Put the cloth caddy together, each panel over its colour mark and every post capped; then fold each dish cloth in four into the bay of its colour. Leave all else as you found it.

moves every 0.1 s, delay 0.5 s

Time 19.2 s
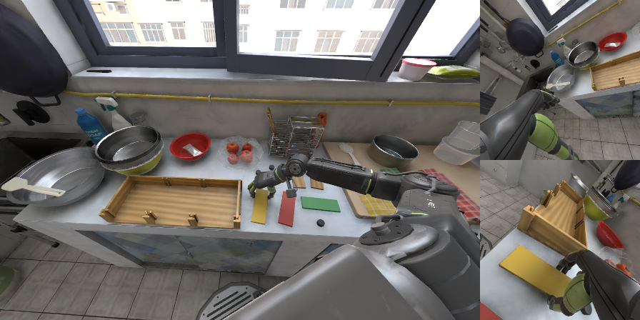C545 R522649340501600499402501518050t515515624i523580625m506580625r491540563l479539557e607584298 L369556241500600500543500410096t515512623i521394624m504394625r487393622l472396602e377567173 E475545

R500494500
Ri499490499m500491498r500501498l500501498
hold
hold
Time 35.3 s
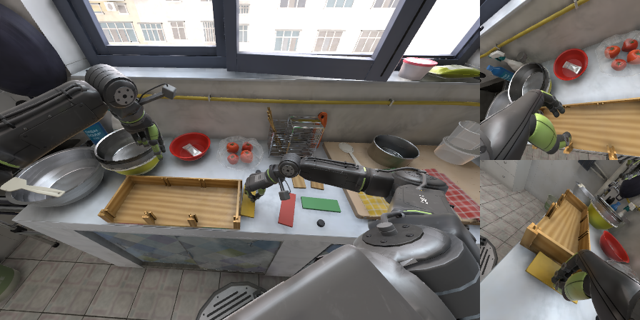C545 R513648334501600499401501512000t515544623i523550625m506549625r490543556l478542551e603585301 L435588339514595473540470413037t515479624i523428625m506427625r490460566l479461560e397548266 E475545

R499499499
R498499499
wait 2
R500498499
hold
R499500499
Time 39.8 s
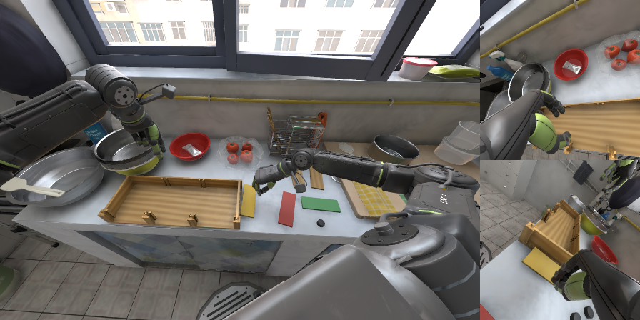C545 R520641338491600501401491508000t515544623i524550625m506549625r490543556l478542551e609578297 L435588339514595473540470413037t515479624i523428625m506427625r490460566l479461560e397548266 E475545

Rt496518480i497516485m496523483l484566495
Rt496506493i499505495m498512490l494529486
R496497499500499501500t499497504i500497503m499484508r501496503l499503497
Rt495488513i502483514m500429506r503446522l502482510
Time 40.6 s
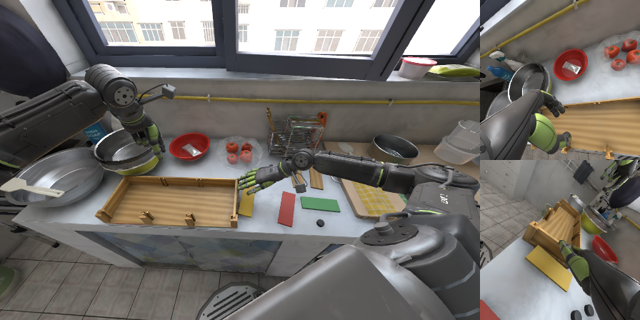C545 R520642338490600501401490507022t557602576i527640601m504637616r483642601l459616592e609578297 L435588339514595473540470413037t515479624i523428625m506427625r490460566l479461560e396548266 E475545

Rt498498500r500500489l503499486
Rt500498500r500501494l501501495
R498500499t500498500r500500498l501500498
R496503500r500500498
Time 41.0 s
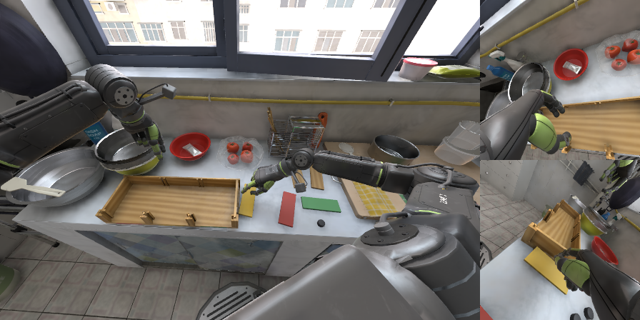C545 R520641338490600500401490507000t536582594i529617618m505540573r490537573l476537572e609578297 L435588339514595473540470413037t515479624i523428625m506427625r490460566l479461560e397548266 E475545

R494506501t499499500r500500499l500500499e494506505
R492508502
R491509503
R493510501
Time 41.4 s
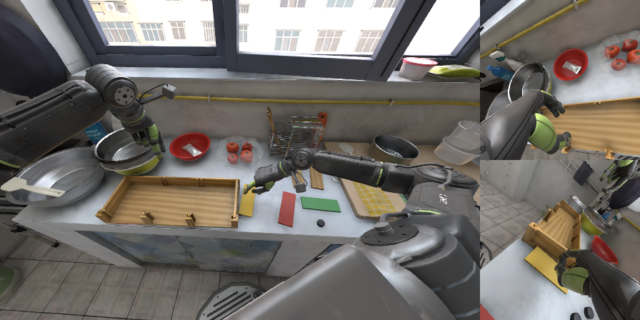C545 R519642338490600500401490507000t534579594i529610621m505540564r490537560l478537555e609578298 L435588339514595473540470413037t515479624i523428625m506427625r490460566l479461560e397548266 E475545

R497510500
R499510499
R500510499
R500509498
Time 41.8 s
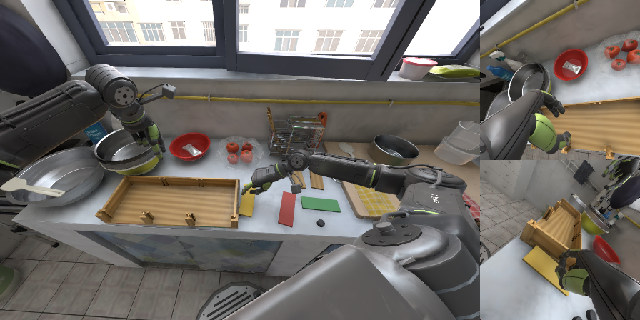C545 R517645339490600500401490507000t533578594i529610621m505540564r490537559l478537554e606582299 L435588339514595473540470413037t515479624i523428625m506427625r490460566l479461560e397548266 E475545

R501507498
R503505498
R505504498
R506504497
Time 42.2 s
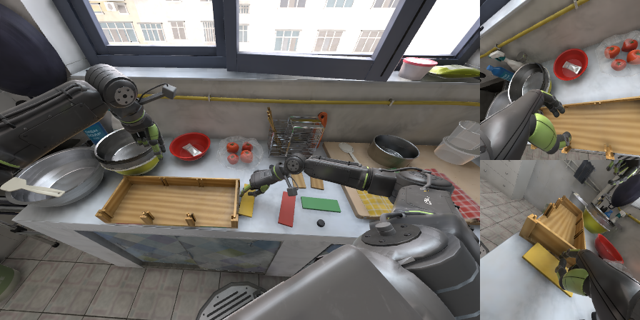C545 R516651340490600500401490507000t533578594i529610621m505540564r490537559l478537554e605585299 L435588339514595473540470413037t515479624i523428625m506427625r490460566l479461560e397548266 E475545

R506505497
R506506497
R505504498i500497501
R506504497
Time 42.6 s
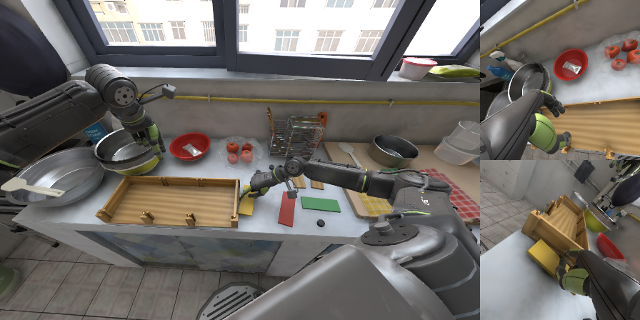C545 R517653340489599501401489508000t533578594i529613620m505540564r490537559l478537554e605585299 L435588339514595473540470413037t515479624i523428625m506427625r490460566l479461560e397548266 E475545

R508503497
R510502496i499492504
R511502496i499491504
R511502496i499490504
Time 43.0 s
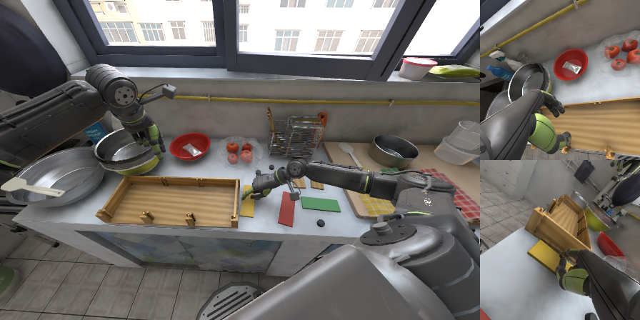C545 R519654339489599500401489508000t533578594i529614619m505540564r490537559l478537554e606585298 L435588339514595473540470413037t515479624i523428625m506427625r490460566l479461560e397548266 E475545

R510502497
R508502497i500490504
R505502497i500489504
Ri500488504
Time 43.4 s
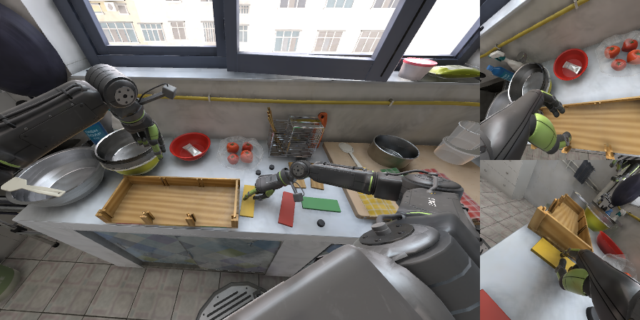C545 R522655338489599500401489508000t533578594i529616619m505540564r490537559l478537554e608583297 L436588339514595473540470413037t515479624i523428625m506427625r490460566l479461560e397548266 E475545

Ri499487505
hold
Ri499487505
R503502498i499487505
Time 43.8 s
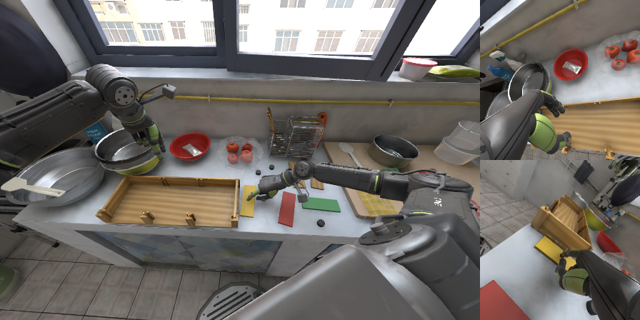C545 R525655338489599501401488508000t533578594i529615619m505540564r490537559l478537554e609581296 L436588339514595473540470413037t515479624i523428625m506427625r490460566l479461560e397548266 E475545

R503500498
R501498500
R499497502i500490503
R496497506i499490503
R492497511i499494501
R489498515i498495500
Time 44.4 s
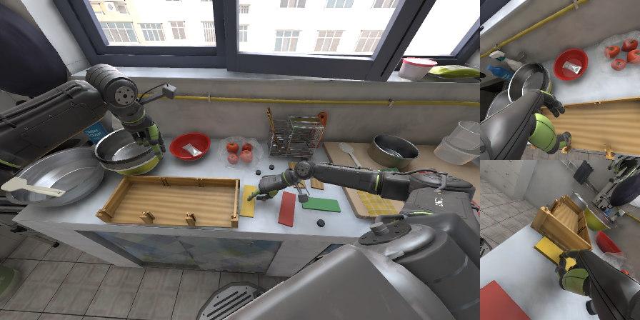C545 R525654338488599500401488508000t533578594i529611622m505540564r490537559l478537554e609581296 L436588339514595473540470413037t515479624i523428625m506427625r490460566l479461560e397548266 E475545

R488499516i499499500
R489499516i499499500
R490499514i498497500
R492500510i499501499
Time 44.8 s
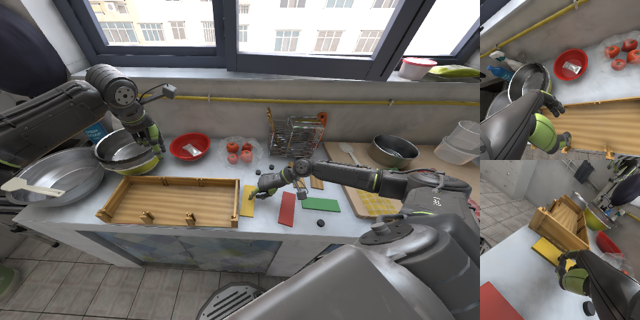C545 R523653341489599500401489507000t533578594i529602624m505540564r490537559l478537554e607582297 L435588339514595473540470413037t515479624i523428625m506427625r490460566l479461560e397548266 E475545

R496503505
R498505502i499503499
R499506500i499504499
R499506499i499504500
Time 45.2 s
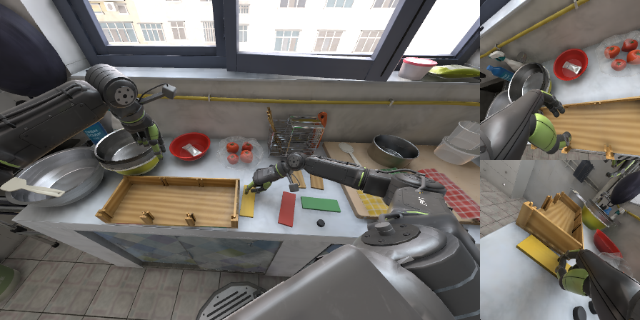C545 R518653348490599500401490507000t533578594i528599624m505540564r490537559l478537554e602588301 L435588339514595473540470413037t515479624i523428625m506427625r490460566l479461560e397548266 E475545

R499506499i499504500
R499506498
Ri500501500
hold
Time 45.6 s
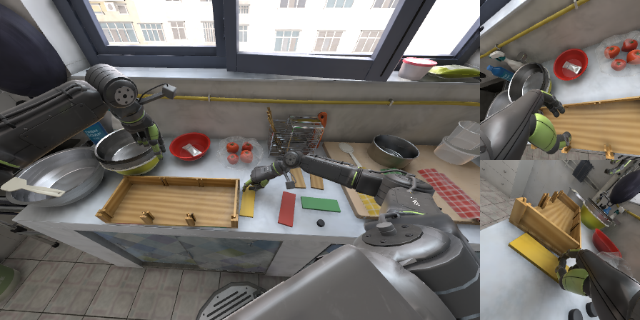C545 R517654350489599500401489507000t533578594i528603622m505540564r490537559l478537554e600589302 L435588339514595473540470413037t515479624i523428625m506427625r490460566l479461560e397548266 E475545

Ri501502500
Ri501501500
R499499499
hold
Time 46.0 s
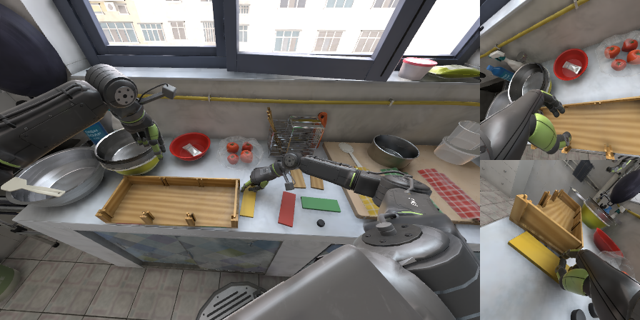C546 R517656349490599500401490507000t533578594i528609622m505540564r490537559l478537554e600590301 L435588339515595473540470413037t515479624i523428625m506427625r490460566l479461560e397548266 E475545

R501499498
R504499498i501500499
R507499497
R509499497
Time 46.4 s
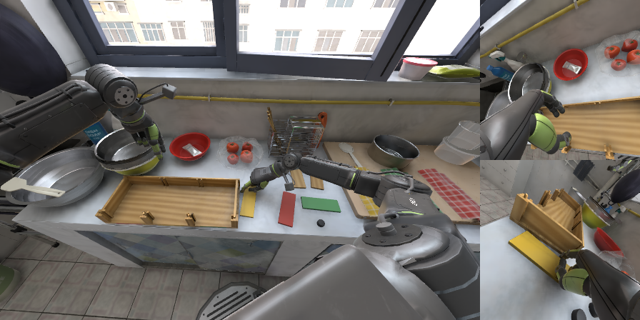C545 R517656349490600500401490507000t533578594i528611621m505540564r490537559l478537554e600590302 L436588339514595473540470413037t515479624i523428625m506427625r490460566l479461560e397548266 E475545

R509499496i500499500
R509499496
R509499496i500498501
R509498496
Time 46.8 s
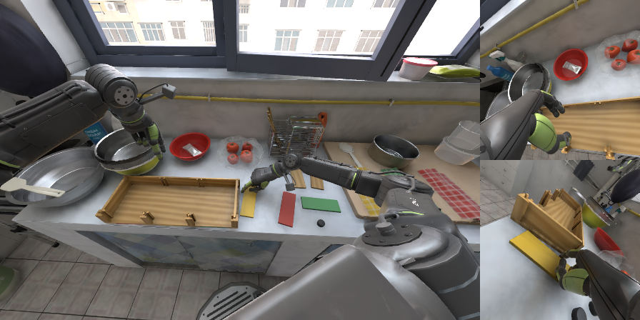C546 R519656349490600500401490508000t533578594i529611621m505540564r490537559l478537554e601589301 L435588338514595473540470413037t515479624i523428625m506427625r490460566l479461560e397548266 E475545

R509498497
R509499496
R508500497
R506499498i499499501
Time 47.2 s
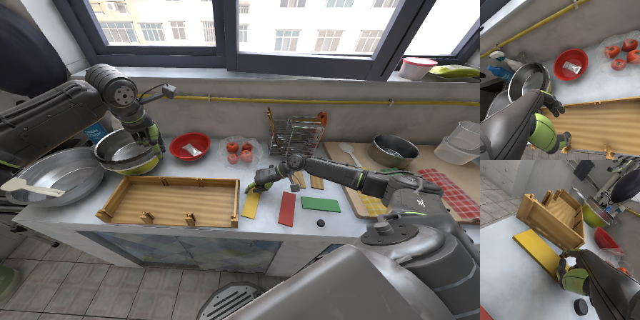C545 R523656348490600500401490507000t533578594i529611620m505540564r490537559l478537554e603587299 L435588339514595473540470413037t515479624i523428625m506427625r490460566l479461560e397548266 E475545

R503499498
hold
hold
hold
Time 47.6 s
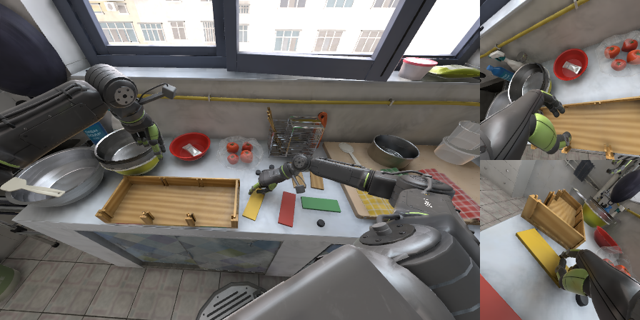C545 R526656347490600501401490508000t533578594i529610621m505540564r490537559l478537554e606585298 L435588339514595473540470413037t515479624i523428625m506427625r490460566l479461560e397548266 E475545

hold
R500500499
hold
Ri500498500
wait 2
R500496499
R499491498i501497501
R497484498500502499500i501498501
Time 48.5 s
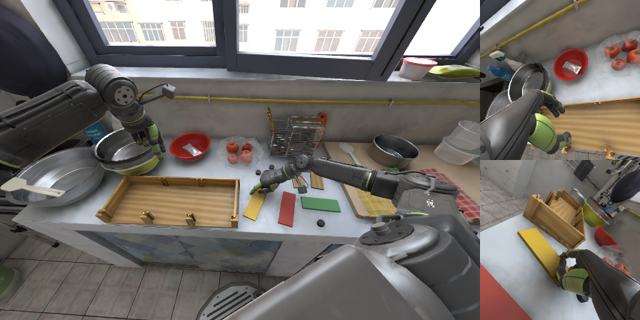C545 R527656346490599500401490507000t533578594i528610621m505540564r490537559l478537554e606585297 L435588339514595473540470413037t515479624i523428625m506427625r490460566l479461560e397548266 E475545

R495478497500504499500i500501500
R493474496500508498500
R492471495499511497500
R491469494499514496500
R490470493499515496500
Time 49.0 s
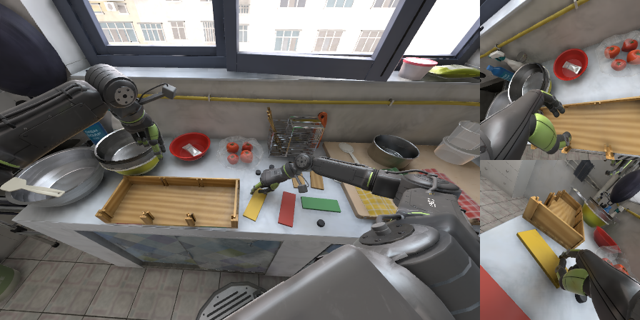C546 R527653346491600500401491509000t533578594i529608622m505540564r490537559l478537554e607583297 L435588339514595473540470413037t515479624i523428625m506427625r490460566l479461560e397548266 E475545

R491473493499514496500
R492477494499512497500
R494483496499509498500
R496489497499506499500
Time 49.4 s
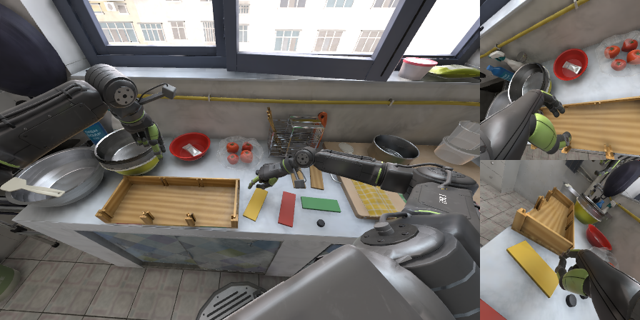C545 R524641345495600501403495524000t533578594i529610621m505540564r490537559l478537554e609576297 L435588339514595473540470413037t515479624i523428625m506427625r490460566l479461560e397548266 E475545

R498494498500503499500
hold
hold
hold
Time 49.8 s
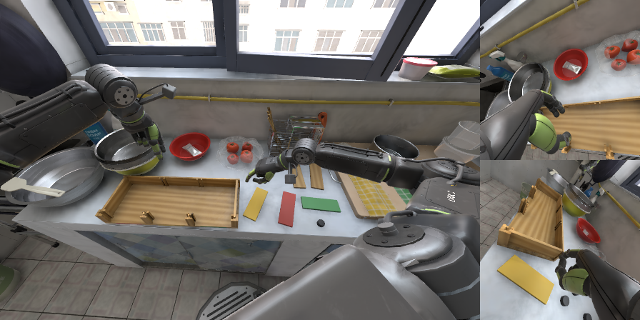C545 R521632343500600500409500540000t533578594i529610621m505540564r490537559l478537554e610574298 L435588339514595473540470413037t515479624i523428625m506427625r490460566l479461560e397548266 E475545

Rt500494509i499500501m500499504
Rt497470526i498498502m500499522r500501501
Rt491443531i496494503m500526552r500500502l501500501
Rt485424519i496495502m501559554r500501505l501500502
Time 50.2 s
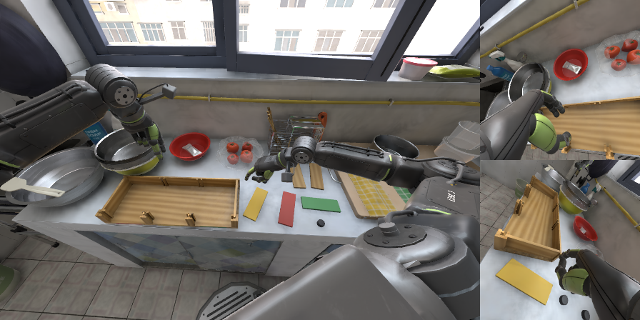C545 R521631342501600500410501543000t533578594i529610621m505540564r490537559l478537554e609574298 L435588339514595473540470413037t515479624i523428625m506427625r490460566l479461560e397548266 E475545

Rt486440505i497498501m501557535l501501504
Rt491465497m501536509
Rt496485497m501518500r500501501
Rt498494498r500501501
Rm500507499r500501501l500501501
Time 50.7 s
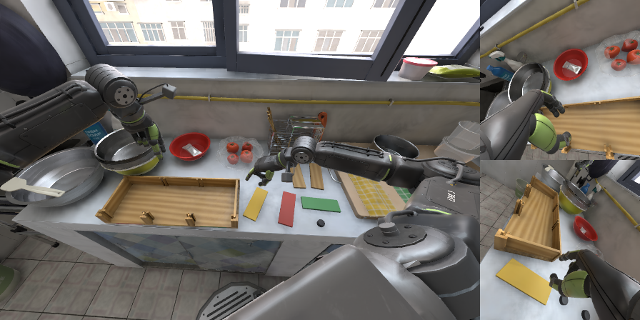C545 R521631342501600500410501543045t525525626i525605624m505563617r490538561l478537555e609574298 L435588339514595473540470413037t515479624i523428625m506427625r490460566l479461560e397548266 E475545

Rr500501501
Rt500503501i500498501m500498500r500501501
R499501498
R499504498t500508501i500493501m500494500
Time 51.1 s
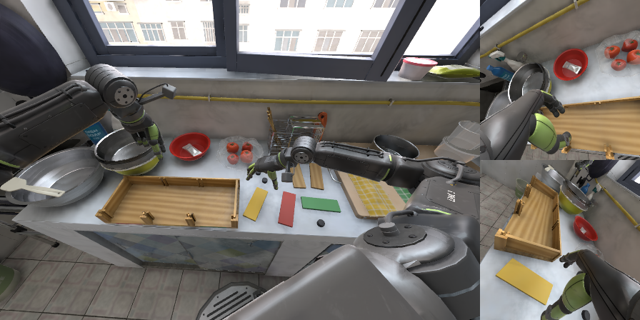C545 R521631342501600500410501543096t516488623i524606624m507604626r490539564l479538558e609574298 L435588339514595473540470413037t515479624i523428625m506427625r490460566l479461560e397548266 E475545

R500509498i500495501
R500514499t500511501i500491500m500491500
R500518499t500509500i500495498m500489500e498505501
R499521498t500506499m500490500e497507501
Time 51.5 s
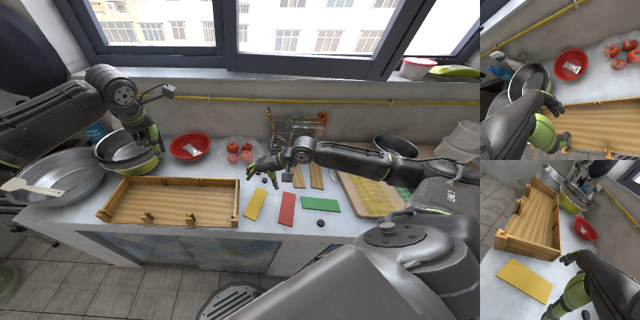C545 R521631342501600500410501543096t515490623i524604625m506604625r490540566l478539559e609574298 L435588339514595473540470413037t515479624i523428625m506427625r490460566l479461560e397548266 E475545

R499521498t500503498m500495500e497507501
R500520498500500500500t500499500i500499500m500499500e497509500
R500517499t500505501i500495501m500496500
R500515499t500501500i500497500m500499500
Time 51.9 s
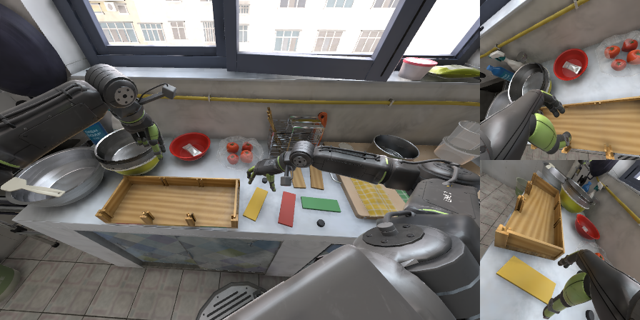C545 R521637342501600499410501543076t515502626i523592626m506594625r490540566l478539559e609576298 L435588339514595473540470413037t515479624i523428625m506427625r490460566l479461560e397548266 E475545

R499513499
R499511499
R499508499
R500506499
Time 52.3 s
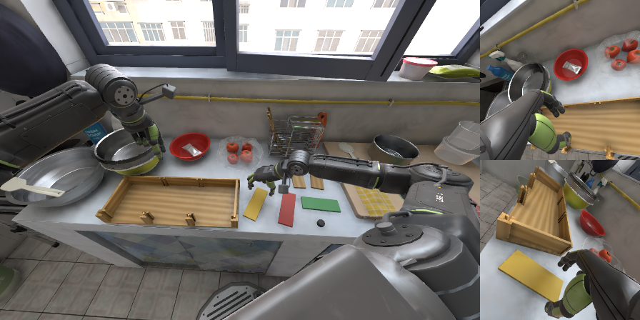C545 R521646342501600499410501543071t515504625i523590625m506589625r490540566l478539559e608579298 L435588339514595473540470413037t515479624i523428625m506427625r490460566l479461560e397548266 E475545

R500504499
R500502499
hold
hold
